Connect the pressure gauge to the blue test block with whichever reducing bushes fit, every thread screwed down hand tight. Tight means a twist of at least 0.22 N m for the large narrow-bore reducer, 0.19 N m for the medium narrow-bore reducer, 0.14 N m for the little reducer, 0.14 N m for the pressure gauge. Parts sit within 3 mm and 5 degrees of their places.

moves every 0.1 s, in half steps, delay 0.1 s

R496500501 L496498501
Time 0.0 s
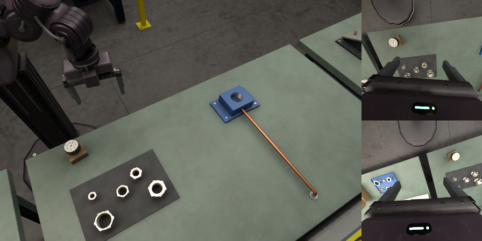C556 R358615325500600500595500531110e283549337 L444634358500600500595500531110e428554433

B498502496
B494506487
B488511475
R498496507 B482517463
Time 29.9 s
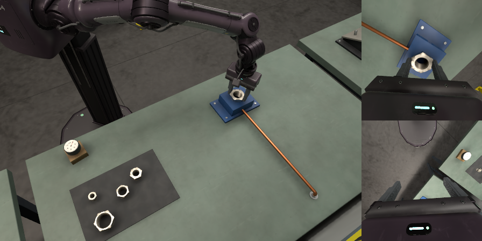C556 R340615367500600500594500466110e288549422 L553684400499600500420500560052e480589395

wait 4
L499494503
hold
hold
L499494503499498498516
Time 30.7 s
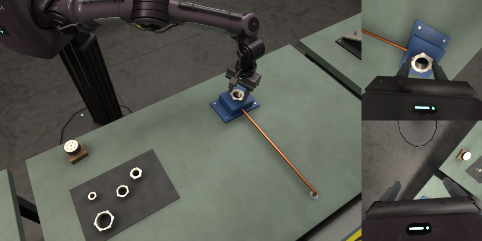C556 R340615367500600500594500466110e288549422 L553684400499600500423500564052e481589395

hold
L499494503499500498500
hold
hold
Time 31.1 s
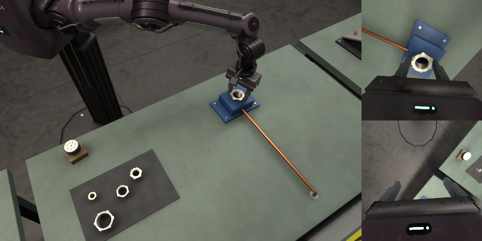C556 R340615367500600500594500466110e288549422 L554684400500600500423500563064e480589395

hold
L499500503500476500500
L499500503500434500500
L498498501500404500500
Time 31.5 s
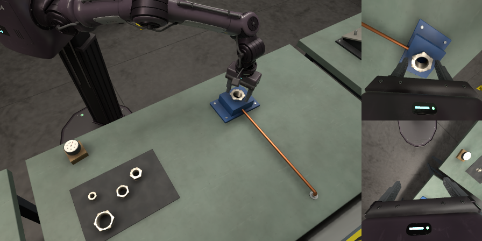C556 R340615367500600500594500466110e288549422 L554684401500600500418500557068e480588395

L496496501500396500500
L497496503499396498500
L499498503499396498500
L499498503500398500500
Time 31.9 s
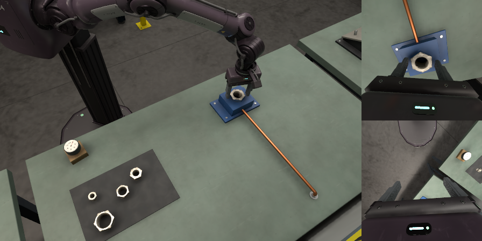C556 R340615367500600500594500466110e288549422 L553683401500600500403500474068e479583399

L499500503500398500500
L499500503500396500500
L498496501499398498500e500490517
L497496503500398500500
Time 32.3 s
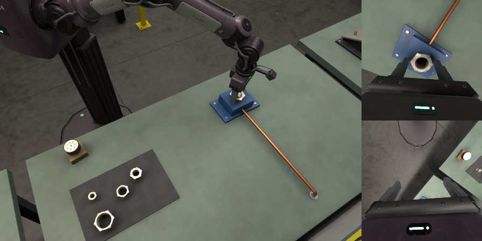C556 R340615367500600500594500466110e288549422 L554684400500600500452500412068e479579404

L499498503500396500500
L499500503500396500500
L499498503500398500500
L499498503500398500500
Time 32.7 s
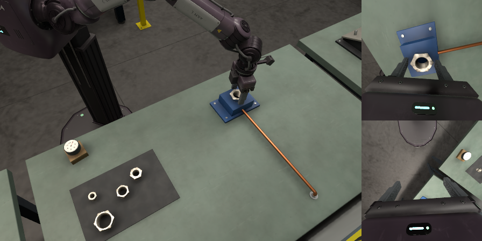C556 R340615367500600500594500466110e288549422 L553684401500600500530500405068e479577410

L499498503502396499500
L498498501502396499500
L499498503500398500500
L499498503499398498500
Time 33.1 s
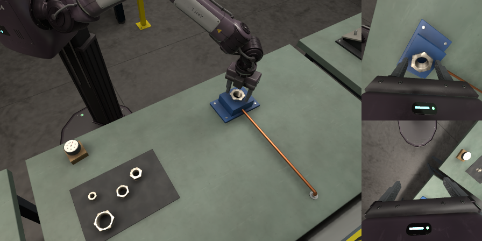C556 R340615367500600500594500466110e288549422 L553684400500600500590500456068e480577415

L499498503500398500500e507512512
L499498503500398500500
L499498503500396500500
L498498501500396500500
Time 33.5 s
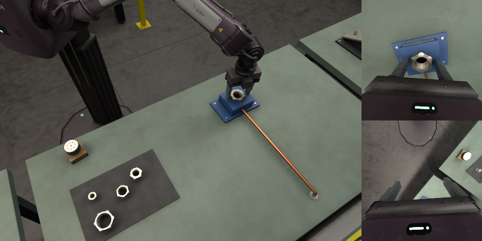C556 R340615367500600500594500466110e288549422 L553684401500600500594500533068e482579420

L499498503500398500500
L499500503500398500500
L499498503500396500500
L496498501500420500500
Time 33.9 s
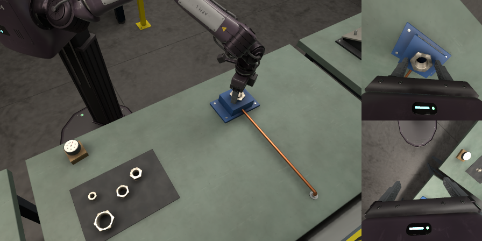C556 R340615367500600500594500466110e288549422 L554684400500600500541500591068e483584425

L497498503500464500500
L499498503
hold
hold
hold
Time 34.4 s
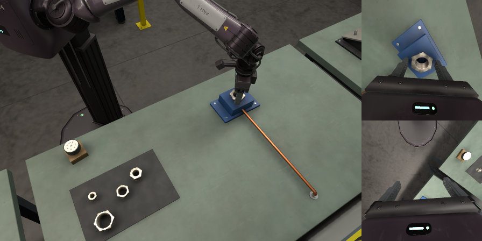C556 R340615367500600500594500466110e288549422 L553684400500600500516500599068e484586426

hold
L499500503
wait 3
L499498503500500500460
L499498503500500500460
L497498503500500500460
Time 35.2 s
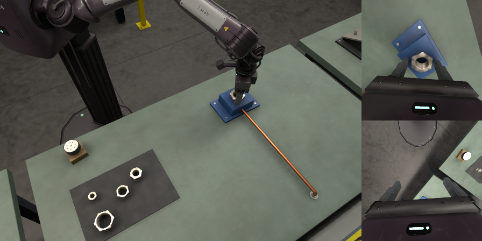C556 R340615367500600500594500466110e288549422 L554684400500600500516500599068e484587426

hold
L499498503
L499498503500500500460
L499498503500500500490
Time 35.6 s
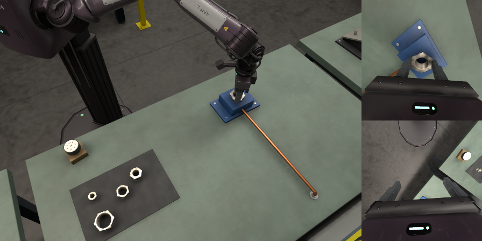C556 R340615367500600500594500466110e288549422 L553684401500600500516500599052e484587426

L499498503500500500490
L499498503500524500490
L499498503500566500500
L499498503500594500500
L499498503500602500500
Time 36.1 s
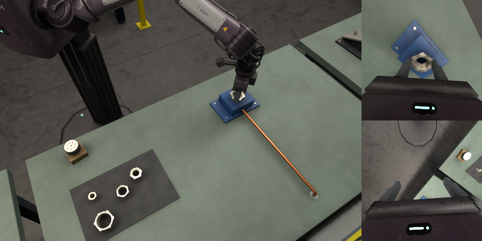C556 R340615367500600500594500466110e288549422 L553684401500600500539500592052e484585425

L499498503500604500500e492478473
L499498503500604500500
L499498503500604500500
L499498503500604500500
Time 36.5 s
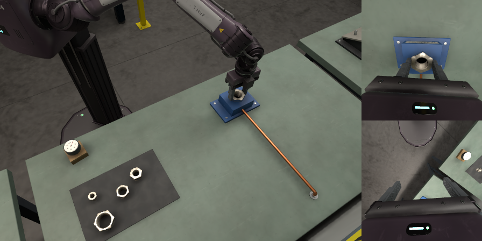C556 R340615367500600500594500466110e288549422 L553684401500600500593500536052e482580421

L499498503500602500500
L499498503500602500500
L499498503500604500500
L499498503500604500500
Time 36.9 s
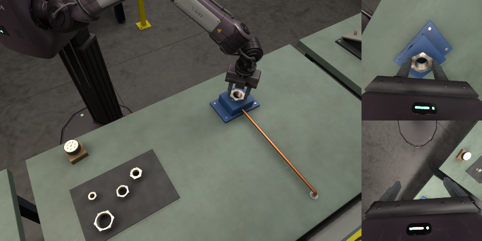C556 R340615367500600500594500466110e288549422 L553684401501600500591499457052e480577416

L499498503500604500500
L499498503502604499500
L499498503502602499500
L499498503502602499500e499514466
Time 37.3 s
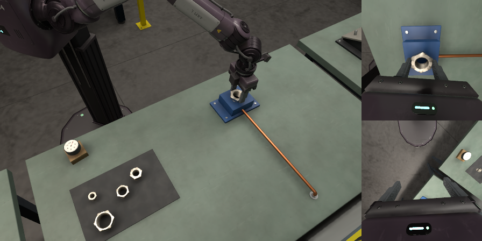C556 R340615367500600500594500466110e288549422 L554684400500600499531499405052e480577411

L499498503502604499500
L499498503502604499500
L499498503502602499500
L499498503502602499500
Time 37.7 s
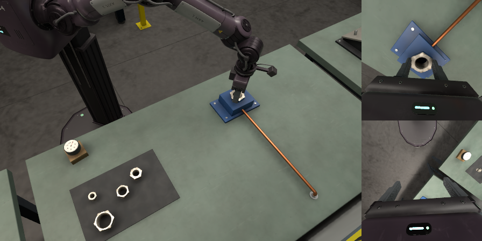C556 R340615367500600500594500466110e288549423 L553684400500600499453499412052e479579405

L499498503502604499500
L499496503502604499500
L499496503501604497500
L499496503501604497500
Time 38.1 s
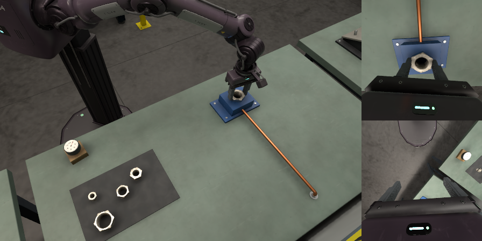C556 R340615367500600500594500466110e288549423 L553684400500600499404499472052e480583400

L499496503501602497500
L499496503499602498500
L499496503499580498500
L499496503499536498500
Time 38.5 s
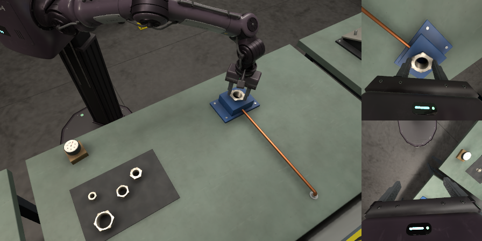C556 R340615367500600500594500466110e288549423 L553684400499600500413500550052e480588396

L499496503499508498500
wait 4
L499494503
hold
hold
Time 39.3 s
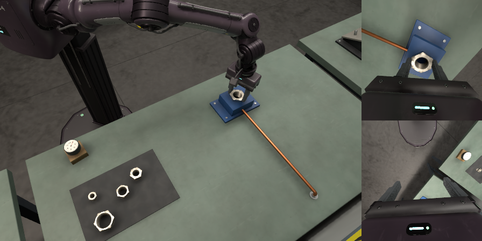C556 R340615367500600500594500466110e288549423 L553684400499600500423500563052e481589395

L499494503499500498516
hold
hold
hold
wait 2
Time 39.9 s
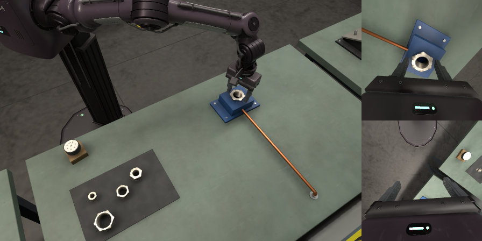C556 R340614367500600500594500466110e288549423 L554684401500600500423500563068e480589395

L499500503500476500500
L499500503500436500500
L499498503500410500500
L497498503500404500500
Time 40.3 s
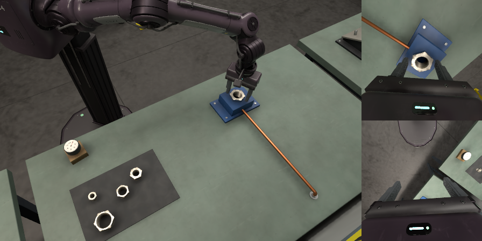C556 R340615367500600500594500466110e288549422 L554684401500600500410500544068e480587396

L497498503499404498500
L498498501499402498500
L498498501500402500500
L499500503500402500500
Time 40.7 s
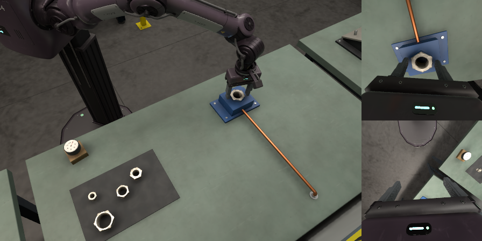C556 R340615367500600500594500466110e288549423 L553684401500600500405500470068e479582400

L499498503500402500500
L499498503500404500500e501494513
L499498503499404498500
L499500503500402500500
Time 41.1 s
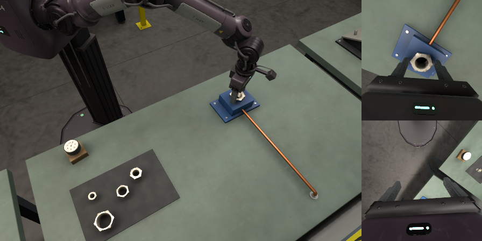C556 R340614367500600500594500466110e288549422 L554684400500600500451500413068e479579404

L498498501500402500500
L499496503499402498500
L499498503500402500500
L499498503500404500500
